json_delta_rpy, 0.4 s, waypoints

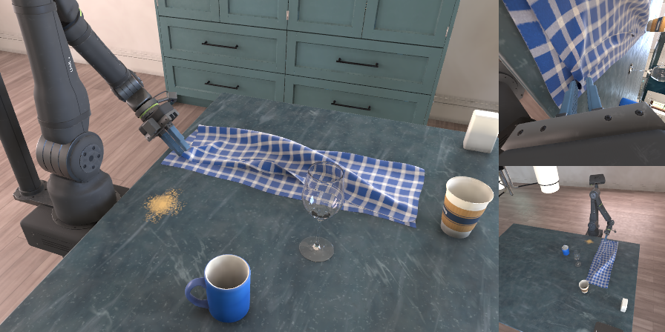R 201 204 29, 74 -12 -67, 67 4 74, 18. Camera 722 -646 675, -29 76 -58, 94 35 -1

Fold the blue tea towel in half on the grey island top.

{"arm": {"position": {"x": 6.1, "y": 11.0, "z": 5.1}, "rotation": {"roll": -1.8, "pitch": 0.1, "yaw": 1.7}}}
